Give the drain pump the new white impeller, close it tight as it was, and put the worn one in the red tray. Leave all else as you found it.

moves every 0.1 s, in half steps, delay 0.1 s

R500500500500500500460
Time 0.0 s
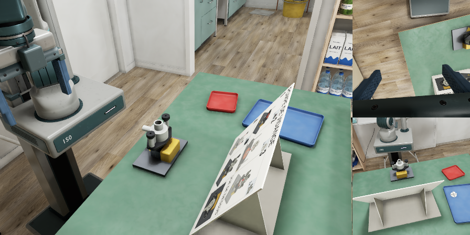C535 R431571366497600500555502584110e398501446

R507504507500504500500
R515512519500510500500
R527522532500518500500
R535530544500526500500
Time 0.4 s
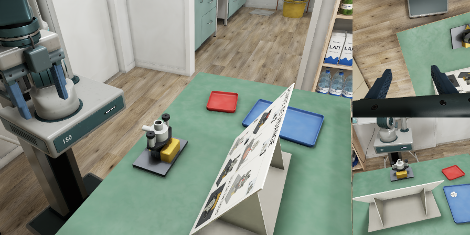C535 R433573368497600500559502581070e398501447

R542536554500530500500
R543538564500534500500
R545540568500536500500
R549542569500536500500
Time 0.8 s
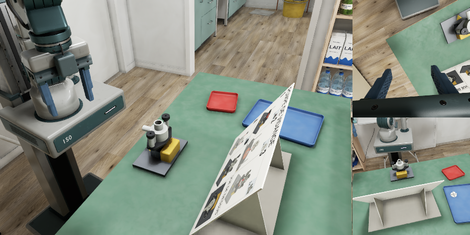C535 R440579378497600500573502568070e397500452

R550542568500536500500
R550540568501536499500
R546540566501538499500
R546540566500538500500
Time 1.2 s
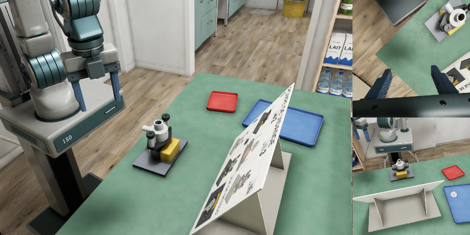C535 R452589394497600501590502544070e397500455

R549542567500536500500
R550544565500536500500
R546540561501534499500
R541534552501530499500
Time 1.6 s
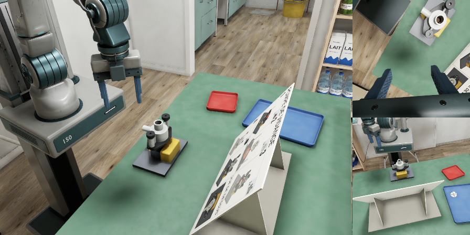C535 R462598408497600502598503519070e399500455

R530526541500524497500
R522518529500516500500
R512510519500510500500
hold
